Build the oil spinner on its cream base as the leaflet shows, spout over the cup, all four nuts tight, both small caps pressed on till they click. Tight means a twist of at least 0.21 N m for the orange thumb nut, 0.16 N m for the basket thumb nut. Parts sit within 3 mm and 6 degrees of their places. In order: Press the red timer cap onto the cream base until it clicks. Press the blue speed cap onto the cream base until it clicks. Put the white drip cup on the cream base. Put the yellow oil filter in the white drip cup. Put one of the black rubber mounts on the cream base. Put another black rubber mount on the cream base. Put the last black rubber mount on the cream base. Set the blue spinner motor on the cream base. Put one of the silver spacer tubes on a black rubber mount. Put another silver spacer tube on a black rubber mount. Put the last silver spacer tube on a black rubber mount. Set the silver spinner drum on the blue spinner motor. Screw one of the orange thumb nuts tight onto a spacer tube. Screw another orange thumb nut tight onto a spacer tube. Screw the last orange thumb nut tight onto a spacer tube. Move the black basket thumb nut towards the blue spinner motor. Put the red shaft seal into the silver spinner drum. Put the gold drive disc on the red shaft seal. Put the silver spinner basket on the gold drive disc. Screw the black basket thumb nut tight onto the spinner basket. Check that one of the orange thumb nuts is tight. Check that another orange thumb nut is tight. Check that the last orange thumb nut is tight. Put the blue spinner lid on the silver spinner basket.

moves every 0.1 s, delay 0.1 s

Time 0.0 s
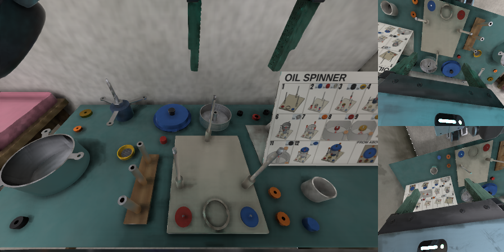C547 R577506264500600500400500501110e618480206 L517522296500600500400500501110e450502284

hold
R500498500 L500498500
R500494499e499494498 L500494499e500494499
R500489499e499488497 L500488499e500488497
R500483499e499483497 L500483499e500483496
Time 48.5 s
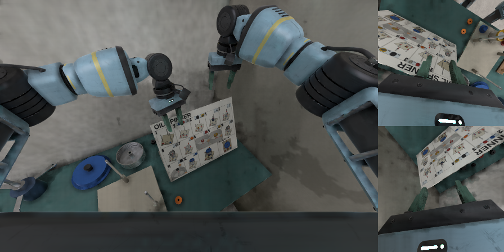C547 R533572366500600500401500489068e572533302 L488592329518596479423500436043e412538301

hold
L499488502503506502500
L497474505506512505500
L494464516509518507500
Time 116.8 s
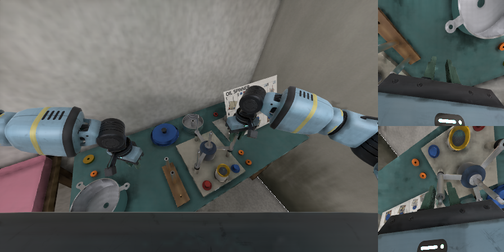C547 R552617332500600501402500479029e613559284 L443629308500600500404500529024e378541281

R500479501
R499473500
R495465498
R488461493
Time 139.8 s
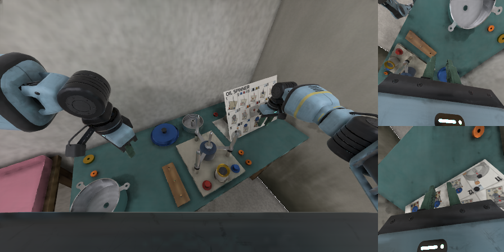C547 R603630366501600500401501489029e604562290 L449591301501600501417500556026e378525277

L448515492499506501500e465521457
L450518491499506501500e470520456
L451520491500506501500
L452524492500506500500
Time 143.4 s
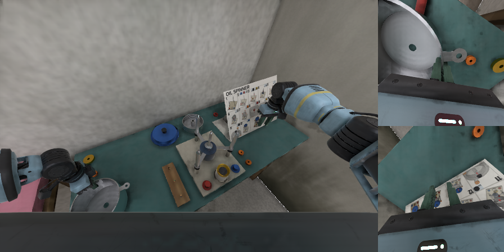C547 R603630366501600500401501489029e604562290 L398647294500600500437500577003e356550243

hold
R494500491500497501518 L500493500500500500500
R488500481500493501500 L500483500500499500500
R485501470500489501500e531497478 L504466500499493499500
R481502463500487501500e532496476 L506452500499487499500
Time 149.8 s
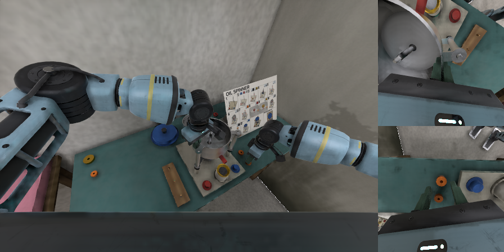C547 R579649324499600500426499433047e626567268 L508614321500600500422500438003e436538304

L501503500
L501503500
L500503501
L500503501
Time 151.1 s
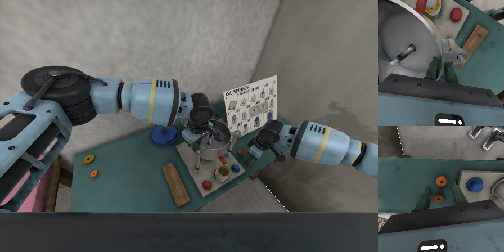C547 R579649324499600500426500433047e626567268 L508617321501600500422501438018e436540304

hold
R500507499
R500514498500500499500
R500518498
R499518499
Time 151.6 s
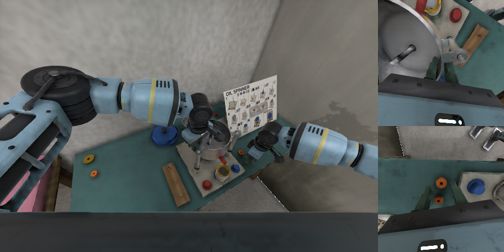C547 R579652324500600500426500433047e626569269 L508617321501600500422501438018e436540304

R500514499
R500509500
R500504501
R500501500
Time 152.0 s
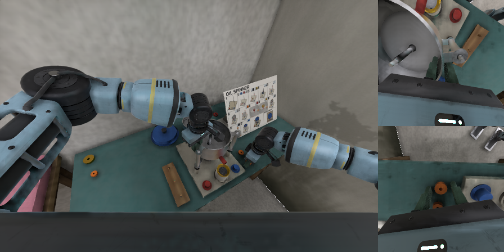C547 R579658323500600500426500433047e624572269 L508617321501600500422501438018e436540304

hold
R500500500500500500460
R500500500500500500460
R500500500500500500460
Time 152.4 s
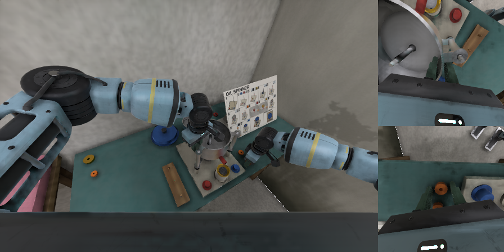C547 R579658323500600500426500433036e624572269 L508617321501600500422501438018e436540304

R500500500500500500471
hold
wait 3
R500493500500499500500 L499493500
R501485500499497500500 L499486500
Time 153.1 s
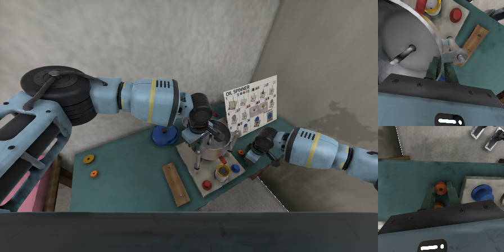C547 R579658323500600500426500433028e624572269 L508616321501600500422501438018e436540304

R501472500499487500500 L499479500
R500461500500476500500 L496476499499500501500e496484498
R497454502500472500500 L483478497e483483497
R495453503500471500500 L468485494e467487495
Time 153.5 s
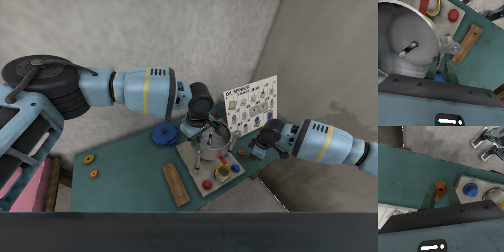C547 R579644324500600500445500417028e627566268 L506607321500600500422500438018e434535304

R492454503500471500500 L456494490e457492493
R490454503499471500500 L451501489e453495490
R489456503499471500500 L451506488
R487456505500471500500 L452506489
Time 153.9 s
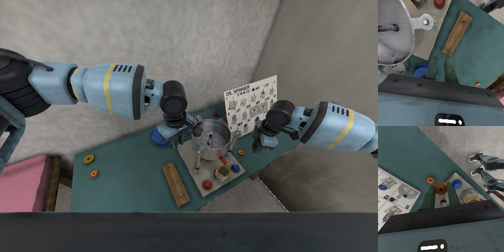C547 R576623325500600500486500401028e628558269 L487605317500600500422500438018e417531301

R484459506500471500500 L452509488
R479460508500471500500e488482516 L451511487e456503480
R474463510499471500500 L452514488e458504477
R470467510500471500500 L454518490e460508476
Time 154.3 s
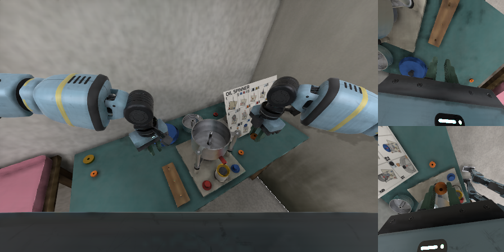C547 R568605328500600500531500405028e625551274 L465609312500600500422500438018e397532293

R468477511500474500500 L456524491e466512477
R469487510500477500500 L459528492
R478498507500484500500 L469529494
R489509503500491500500 L480529496
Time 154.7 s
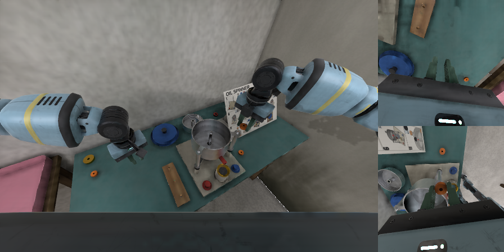C547 R554596332500600500564499423028e615546284 L447620308500600500422500438018e381537283

R497510501 L490523498
R500505501 L497514499
L499507499
hold
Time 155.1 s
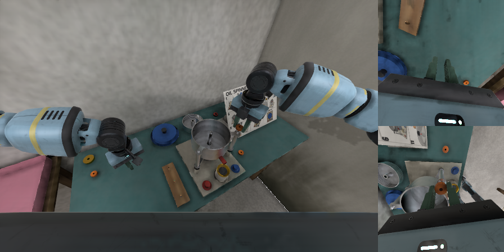C547 R553599333500600499567499426028e613548285 L443629307500600499422499438018e378542281

hold
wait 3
R500501499
R500503497501500501500
R501504497
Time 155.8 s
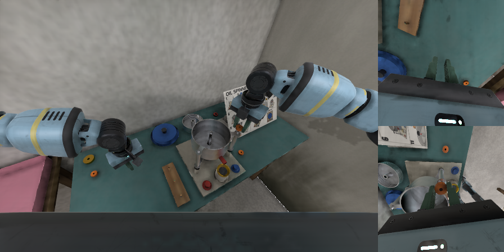C547 R553600333500600499567499426028e613548285 L443629307500600499422499438018e378543281

R501505498
R499505499
R499505500
R500505500
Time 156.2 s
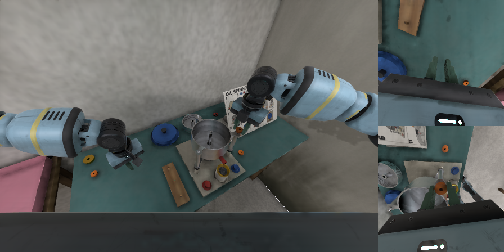C547 R553602332499600500567501426028e614549285 L443629307500600500422500438018e378543281

R500506500
R500506500
R500505500
R500505499
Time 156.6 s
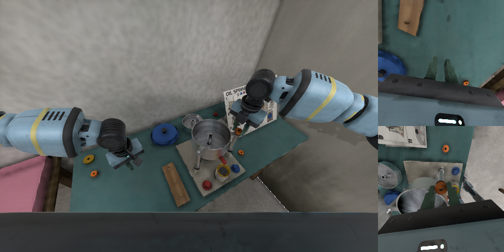C547 R553604332499600500567501426028e614550285 L443629307500600499422499438018e378543281

R501506499
R500500500
hold
hold
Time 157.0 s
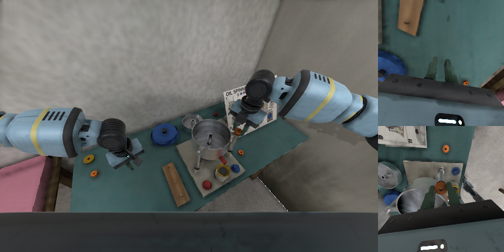C547 R553604332500600500567501426028e614550285 L443629307500600499422499438018e378543281

hold
hold
hold
R501500499500504500500
R501501499500523500500
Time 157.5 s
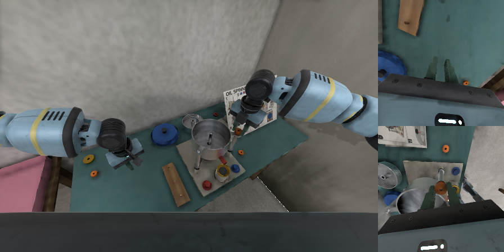C547 R553604332499600500567501426028e614550285 L443629307500600500422500438018e378543281

R501501499500544500500
R501501499500553500500
R501501499500555501500e501500499
R501501499500555501500
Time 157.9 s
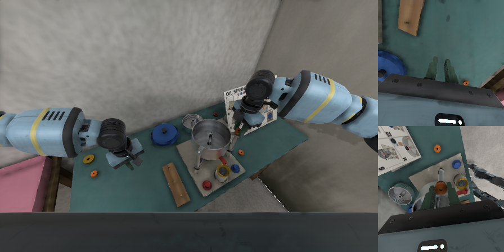C547 R553604332500600501519501402028e614551284 L443629307500600499422500438018e378543281

R501502499499555500500
R501501499499556500500
R501501499499556501500e500500500
R501501499499555501500
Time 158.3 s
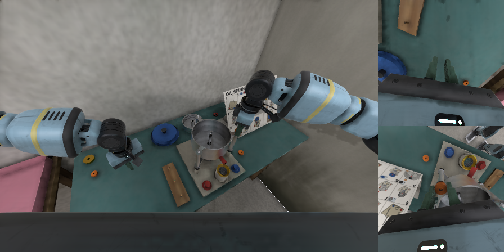C547 R553604332500600501440501420028e614552284 L443629307500600499422499438018e378543281

R501501499499555501500
R501501499499556501500
R501501499499556501500e500501500
R501501499499556501500
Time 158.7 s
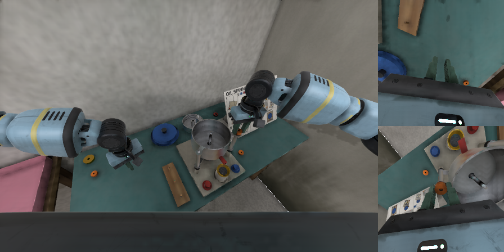C547 R553604332500600501400500491028e614553284 L443629307500600499422500438018e378543281

R501501499500556501500
R501501499500555501500e501501499
R501501499500555501500
R501500499500556501500
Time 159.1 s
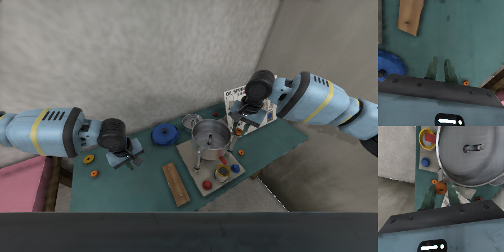C547 R553604332500600501426499568028e614553284 L443629307500600499422500438018e378543281

R501500499500556501500
R501501499499555500500e500501500
R501501499499548500514
R501501500500510500510
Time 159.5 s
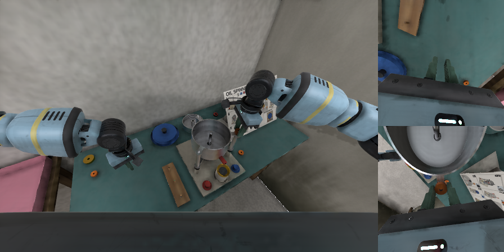C547 R553604332500600501501499600028e614554284 L443629307500600499422499438018e378543281

R501501500500469500500
R501500501500450500500e501496500
R500500500500446500500
R500499500500446499500
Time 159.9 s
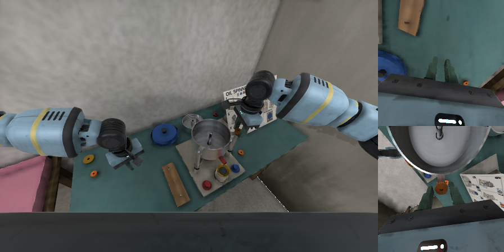C547 R553605332499600501476499597038e614554284 L443629307500600500422500438018e378543281

R500499500500446499500
R500500500500446500500e500496500
R500501500500446500500
R500500500501446500500
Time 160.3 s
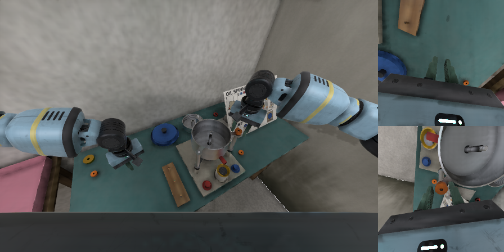C547 R553605332499600501412499548038e614553284 L443629307500600500422500438018e378543281

R500501500500446500500
R500500500500446499500e500496501
R499499500501446499500
R499499500501446500500
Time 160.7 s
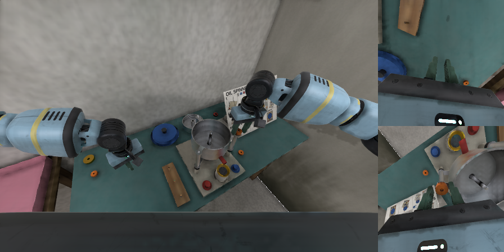C547 R553605332499600500405500469038e614552284 L443629307500600499422499438018e378543281

R500500500500446500500
R501501500500446499500e500497500
R500501500500446499500
R500500499500446500500
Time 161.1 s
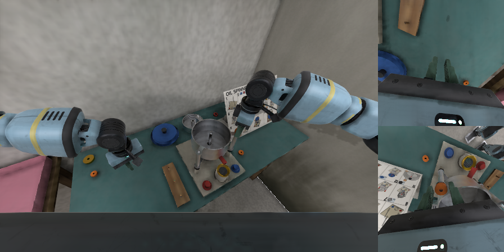C547 R553605332499600501458500409038e614552284 L443629307500600500422500438018e378543281

R500500499500446500500
R501500500501446499500e500496500
R500500501501446499500
R500499501500446500500
